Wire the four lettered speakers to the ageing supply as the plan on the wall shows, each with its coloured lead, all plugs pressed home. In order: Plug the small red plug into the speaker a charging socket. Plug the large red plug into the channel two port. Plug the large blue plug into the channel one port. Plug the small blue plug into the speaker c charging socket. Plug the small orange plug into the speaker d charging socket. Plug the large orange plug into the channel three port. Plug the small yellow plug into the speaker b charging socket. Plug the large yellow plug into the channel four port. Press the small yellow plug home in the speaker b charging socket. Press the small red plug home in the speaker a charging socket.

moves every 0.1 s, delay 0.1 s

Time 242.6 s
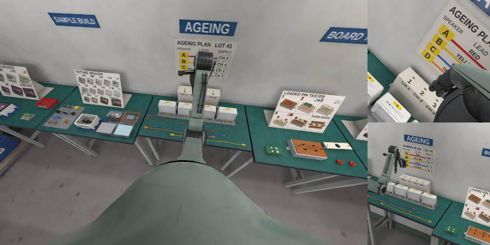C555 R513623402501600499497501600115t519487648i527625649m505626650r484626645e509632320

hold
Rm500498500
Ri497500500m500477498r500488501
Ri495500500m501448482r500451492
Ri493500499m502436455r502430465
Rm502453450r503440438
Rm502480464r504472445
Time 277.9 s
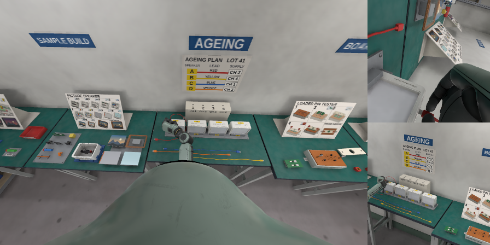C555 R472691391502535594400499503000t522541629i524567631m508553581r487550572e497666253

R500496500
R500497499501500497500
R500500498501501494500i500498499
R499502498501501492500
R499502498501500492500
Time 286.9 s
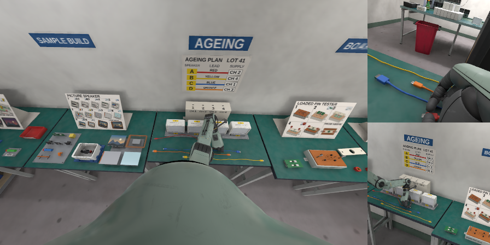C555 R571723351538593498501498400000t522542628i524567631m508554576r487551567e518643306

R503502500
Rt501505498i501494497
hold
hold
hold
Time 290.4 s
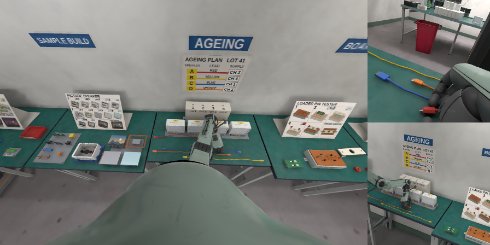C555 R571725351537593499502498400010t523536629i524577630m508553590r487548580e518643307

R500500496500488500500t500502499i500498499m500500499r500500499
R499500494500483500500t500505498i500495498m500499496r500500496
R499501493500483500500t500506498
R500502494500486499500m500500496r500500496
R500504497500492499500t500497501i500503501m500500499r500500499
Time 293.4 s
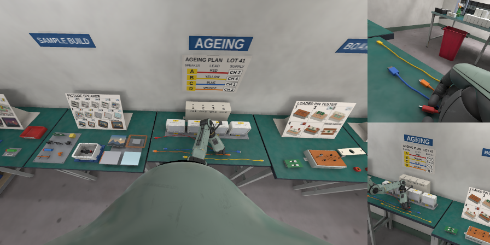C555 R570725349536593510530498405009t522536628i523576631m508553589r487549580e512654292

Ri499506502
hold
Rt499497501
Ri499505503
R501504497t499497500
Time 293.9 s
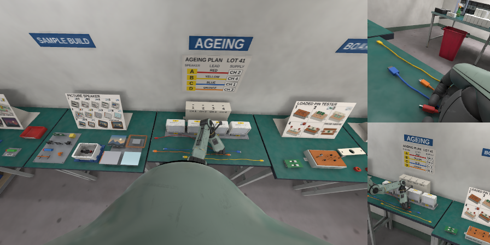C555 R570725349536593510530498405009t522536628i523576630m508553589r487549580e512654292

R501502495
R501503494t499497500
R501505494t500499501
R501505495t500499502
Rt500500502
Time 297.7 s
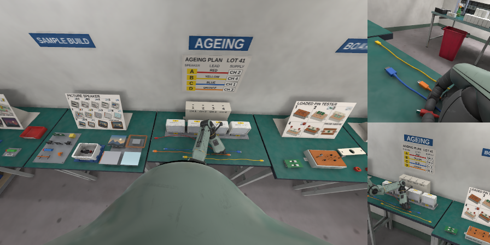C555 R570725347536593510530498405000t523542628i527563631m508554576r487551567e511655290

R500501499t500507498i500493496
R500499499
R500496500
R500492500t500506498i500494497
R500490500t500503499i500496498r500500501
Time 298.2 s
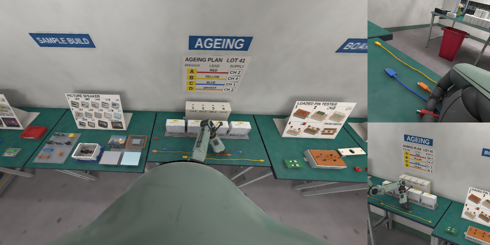C555 R570724347536593509530498405000t523542628i526563631m508554576r487551567e511655290

R500490500m500499502r500500502
R500493501m500499503r500499503
Rt500503499m500499503r500499503
Rm500500503
hold
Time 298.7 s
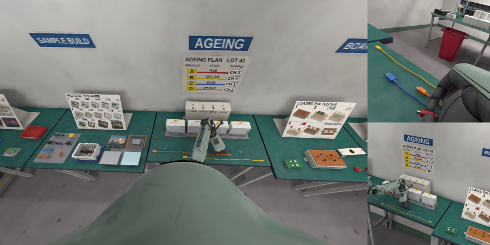C555 R570720347536593509530498405000t522541628i525563631m508553579r487550570e511655289

R499499500
R495493499500495500500
R489486499500490500500
R481480500500484500500
R475477501500479500500t501504499
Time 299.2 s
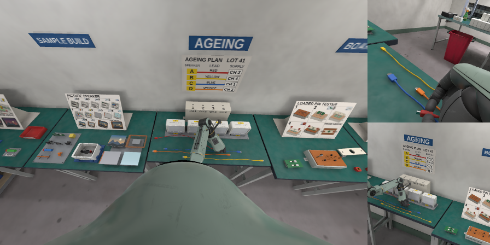C555 R567716347535593513540498408000t522541628i525563631m508553581r487550571e508657285

R470476501500474500500t501505498i501495497m500500499
R466475501499471501500t501506498i501494497m500500497r500501499
R463476502496469502500r500501498
R461476504494468502500m500500497r500501497
R459477506493469503500
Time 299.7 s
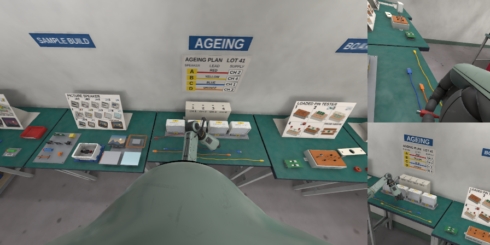C555 R548702348522595525581497441000t523541629i525563631m508553578r487551569e499664266

R457478508491469504500m500501498
R456479509489469503500
R456480509488469502500
R456481510487470500500
R457482512486472498500
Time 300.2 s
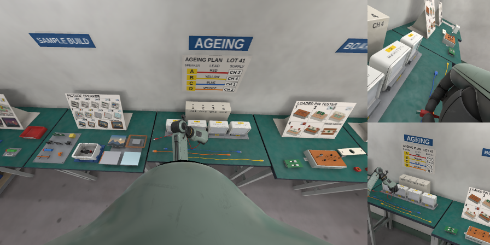C555 R523690352506599513600495497000t523541629i525563631m508554576r487551568e496665260

R460485514484473497500
R462488516482474495500
R464490517481475492500
R466491516480477490500t500505498
R468493516481478488500i501495497
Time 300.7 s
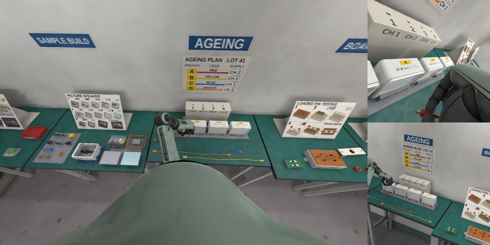C555 R504683357515598487590492543000t523541629i525563631m508554576r487551568e490662271

R468494517483478486500t500503499i501497498m500499501r500500501
R468494518484478484500m500499503r500499502
R469495518485477483500m500499504r500499503
R471497520487477482500i500496498
R473500523490478480500t500504499i500495498
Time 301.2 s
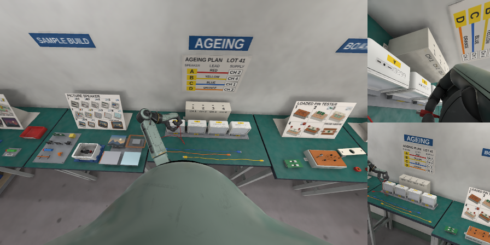C555 R487679367556577470556491582000t522541629i525564631m508553579r487551570e479657283

R475504527493478480500t501505498i501495497
R478508529494478480500i501494497m500500498r500500499
R482511529496480482500t501506497r500501498
R486512527499483485500i501494496m500501497r500501497
R490514522500487489500
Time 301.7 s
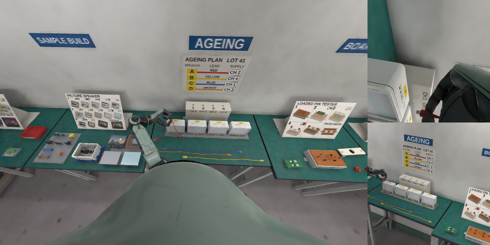C555 R476681383588546490516489598000t523542628i525563631m508553578r487551569e470653287

R493515516500491493500
R497514510500494497500m500500499
R500512506
R502507502t500505498i501494497
R501502501501500501500t500503499i501496498
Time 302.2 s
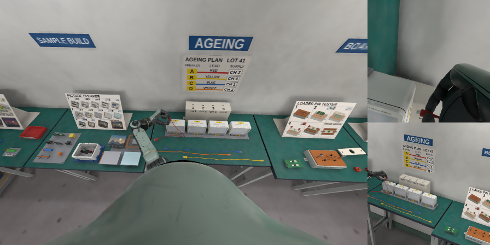C555 R473687390593536501504489599000t523542628i525564631m509554576r487551568e468652289

Rm500499502r500499502
R500500500m500499504r500499503
Rr500499503
Rm500500503
hold
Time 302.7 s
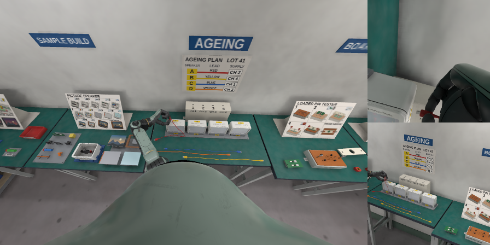C555 R474688390593537501504488599000t522541629i525564631m509553580r487550571e468652289

R501502499501500500500
R501505498502499500500
R501507498
R501506499501500500500
R500505500
R500504500r500500501
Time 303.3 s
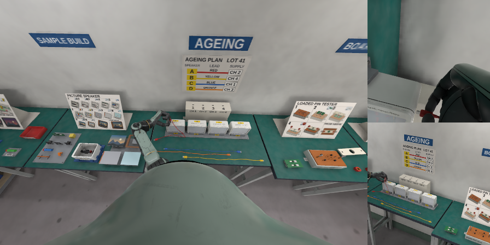C555 R474690390593537502503486599000t522541629i525564631m509553581r487550571e468652288

hold
hold
Rt501504499m500500499r500500499
Rt501505498i501495497m500500498r500500498
Ri501494497m500500497r500501497
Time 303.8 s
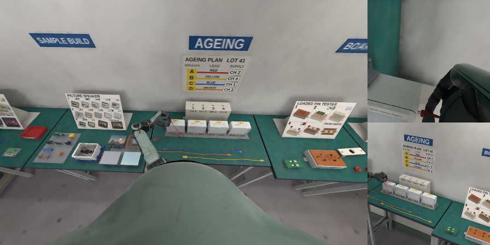C555 R474691390593537503503486599000t522541628i525564631m509553580r487550572e468652288

Rt501506498m500501497
Rr500501498
R501500500m500501498
R501499500
R501499501
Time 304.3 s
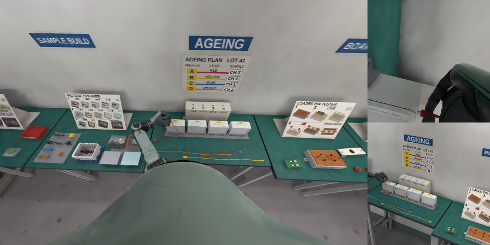C555 R474691390593537502503486599000t522542628i525564632m509554577r487551568e468652288

Rt501503499i500496498
R500501500m500499502r500499501
R500502500m500499504r500499503
hold
R500502500
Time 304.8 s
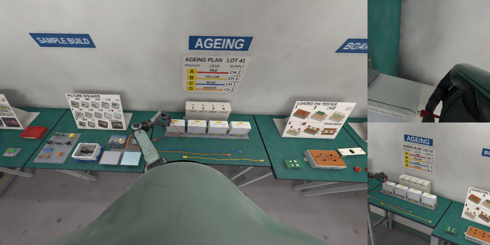C555 R474691390593537502503486599000t522541629i525564632m509553578r487551569e468652289

Rt501504498i501495497
Rt501505498m500500499r500500499
Ri501494497m500500498r500501498
Rt502506498m500500497
Rm500501498r500501498
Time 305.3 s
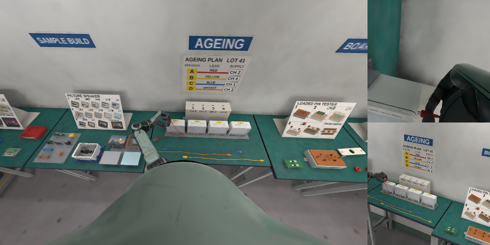C555 R474691390593537502503486599000t522541628i525564631m509553579r487551570e468652289

Rm500501498
hold
R501500500
R501497500
R500497500501500503500r500500499
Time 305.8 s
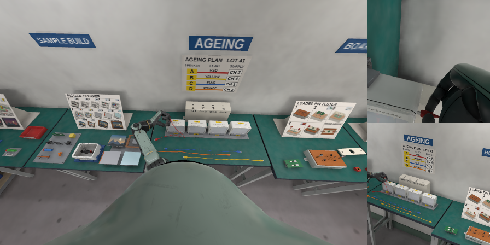C555 R474690390593537502503486599000t523541629i525564632m509554576r487552568e468652288

R500499499503500506500t501504499i501496498
R500501499m500499502r500499502
R500502500t501503499i501497498m500499503r500499503
R500503500500499501500m500499504r500499504
R500504500
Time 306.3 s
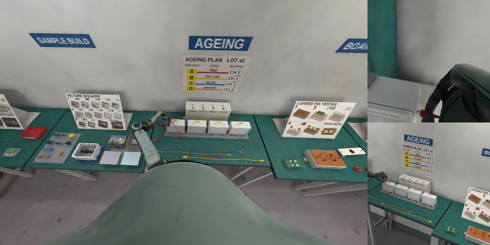C555 R474691390591542504504484599000t523541629i525564632m509553578r487551570e469653287

R500503500500500500500t501504498
Ri500495497
Rt501505498m500500499r500500498
Ri501494497m500501498
Rt501506498m500501497r500501497
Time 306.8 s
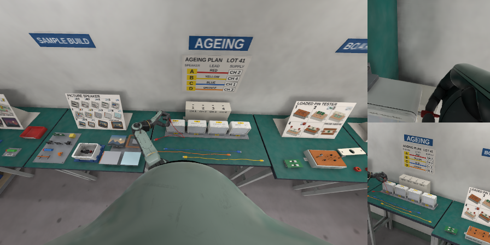C555 R473691390590543504503484599000t522542628i525564631m509553580r487551571e469653287

Rt502506498
Rt502507497i502492496
Rt502512495i502488493
R501502500t503515493i503485491
R501503499500499499500
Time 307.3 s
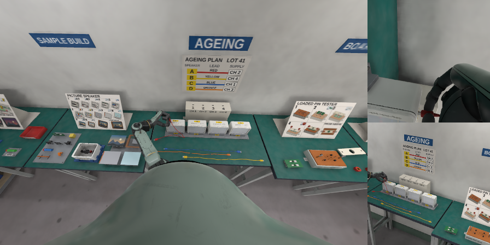C555 R473691390590543504503484599000t522542628i530563631m509554577r487551568e469653287

R501504499500497499500t503515492m500500499r500500499
R501503500500494499500
R502502500499493499500
R502502500500499499500
R502502500500507500500
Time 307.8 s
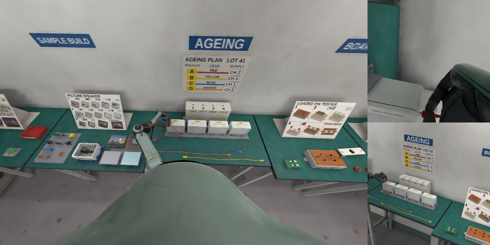C555 R473692390590542511495484599000t521542628i525563632m509554576r487551567e472655283

R502503501500512501500
R502503501500513502500
R501503501499505501500
R501503500499496500500
R501503499500493500500
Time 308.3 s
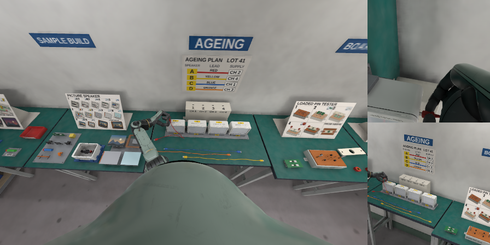C555 R473692390590543499509484598000t521542628i525563632m509554576r487551567e467650291

R501504499500492499500
R501504499500496499500
R502504499500502499500
R502504500
hold
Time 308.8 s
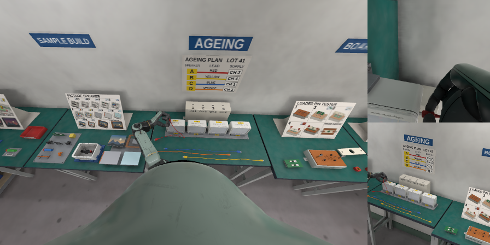C555 R473692390590542505503483599000t521542628i525564632m509554576r487551567e470653287

hold
Rt505515493
R501503500
R501502500
R502501500
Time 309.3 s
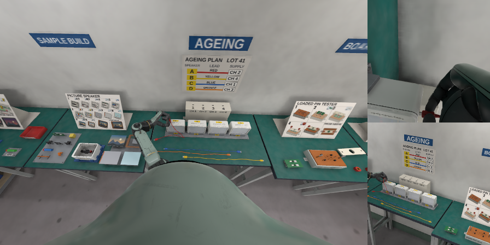C555 R473692390590542504503483599000t521542628i525563632m509554576r487551567e469653287

R502500500
R501499500
hold
R500500499500499500500t505514493i503486491
R500500499500497500500t504510496i502490494m500500499
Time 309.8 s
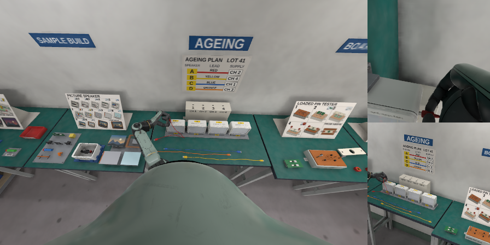C555 R473691390591542504503484599000t522542628i525563632m509554576r487551567e469653287

R500501500500497500500t504507497i501493495
R500502501500501500500
R501502501500505500500t504509496i502491495
R501503501500507500500t503511496i502490494
Rt504512495i503488493
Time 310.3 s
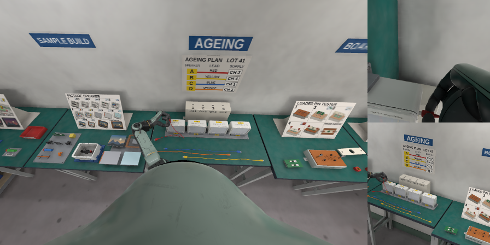C555 R473692390591542503505483598000t522542628i525564631m509554575r487551567e469653287

R500503500499497500500t504513494i503487492
R500503499499494500500t504515493i503486491
R501503499500497500500i503485491
R501503500500501500500
Rt504515493
